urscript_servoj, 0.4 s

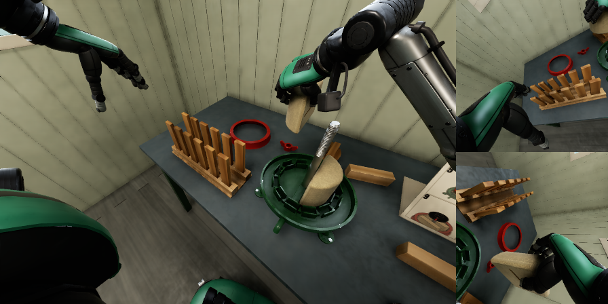R joints 77 14 -46 98 46 -86 -29, 582 30 309, 56 -18 -81, 23 97 -5, 49, tips 14 8 125, 22 71 125, 4 74 126, -12 75 121, -27 74 109. L joints 25 69 36 123 80 -112 21, 379 402 374, 0 0 -100, -100 0 0, 96, tips 15 12 123, 21 -106 124, 4 -106 125, -13 -107 122, -28 -104 102. Torso joints 205. Base. Camera 156 35 515, 63 32 -70, 39 -92 -7
servoj([1.3429, 0.2479, -0.7967, 1.7159, 0.8091, -1.4974, -0.5100]) # right
rq_move(124) # right
set_thumb([0.014, 0.008, 0.125]) # right
set_index([0.022, 0.071, 0.125]) # right
set_middle([0.004, 0.074, 0.126]) # right
set_ring([-0.012, 0.075, 0.121]) # right
set_little([-0.027, 0.074, 0.109]) # right
servoj([0.4423, 1.1987, 0.6326, 2.1536, 1.3933, -1.9488, 0.3647]) # left
rq_move(0) # left
set_thumb([0.015, 0.012, 0.123]) # left
set_index([0.021, -0.106, 0.124]) # left
set_middle([0.004, -0.106, 0.125]) # left
set_ring([-0.013, -0.107, 0.122]) # left
set_little([-0.028, -0.104, 0.102]) # left
set_torso([0.205])
set_base([0.000, 0.000, 0.0000])

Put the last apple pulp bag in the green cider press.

servoj([1.2727, 0.2878, -0.8162, 1.9532, 0.7790, -1.5885, -0.3721]) # right
rq_move(163) # right
set_thumb([0.011, 0.053, 0.113]) # right
set_index([0.021, 0.050, 0.119]) # right
set_middle([0.005, 0.058, 0.120]) # right
set_ring([-0.012, 0.069, 0.121]) # right
set_little([-0.027, 0.070, 0.109]) # right
servoj([0.4409, 1.1958, 0.6355, 2.1561, 1.3924, -1.9511, 0.3646]) # left
set_base([0.000, 0.000, 0.0005])
